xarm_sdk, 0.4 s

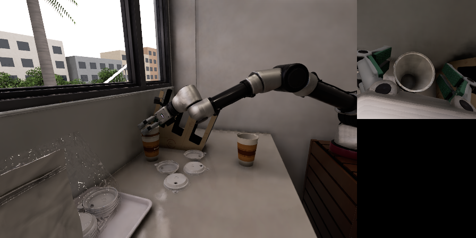R 1167 249 162, 83 -1 -56, -2 -100 0, 112. Camera 764 889 375, 36 -90 -24, -93 -36 -4
arm.set_servo_cartesian([1166.8, 248.6, 161.9, -179.9, -55.8, -1.1])
arm.set_gripper_position(848)

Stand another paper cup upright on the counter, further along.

arm.set_servo_cartesian([1166.7, 248.7, 162.1, -179.9, -55.9, -1.2])
arm.set_gripper_position(567)
